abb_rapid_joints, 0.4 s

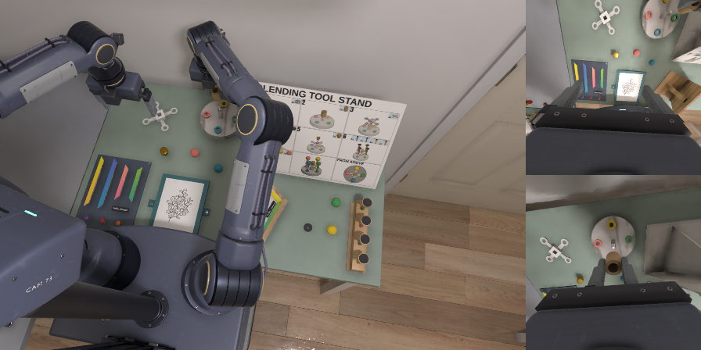R joints -8 60 26 59 -42 78 39, 593 -33 176, 0 0 -100, -2 -100 0, 28. L joints -23 18 0 94 -19 76 28, 425 133 311, 0 0 -100, 0 -100 0, 110. Torso joints 542. Base. Camera -9 -276 1105, 36 6 -93, 17 -99 0
T_ROB_R: MoveAbsJ [-8.4,60.0,25.8,58.6,-41.6,77.8,38.8], vmax, fine, tool0;
T_ROB_R: g_MoveTo 27.9;
T_ROB_L: MoveAbsJ [-22.5,17.8,-0.4,94.5,-19.0,76.3,28.0], vmax, fine, tool0;
T_ROB_L: g_MoveTo 110.0;
Set_torso [542.4];
Set_base [0.0,0.0,0.0];

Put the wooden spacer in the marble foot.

T_ROB_R: MoveAbsJ [-7.2,62.2,24.5,60.9,-42.7,72.8,39.1], vmax, fine, tool0;
T_ROB_R: g_MoveTo 22.0;
Set_base [0.2,0.1,0.0];
